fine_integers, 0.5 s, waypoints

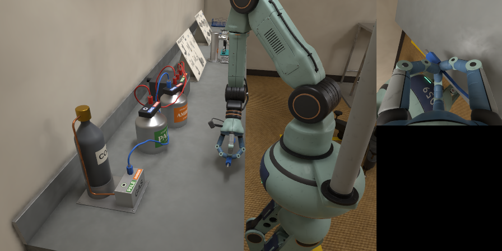R 224 5 898, -2 65 -76, 2 -76 -66, 3, tips 0 -7 127, 10 4 133, -10 3 132. Base. Camera 228 778 1516, 16 -83 -53, -98 -20 1
22448,536,89843,-24272,-253,118,288,0,-711,12724,1007,367,13253,-1003,305,13243,0,0,0

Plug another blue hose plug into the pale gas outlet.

22442,-1049,85432,-24275,-251,119,0,0,-313,12619,-399,-234,12106,431,-252,12107,7,-1,0
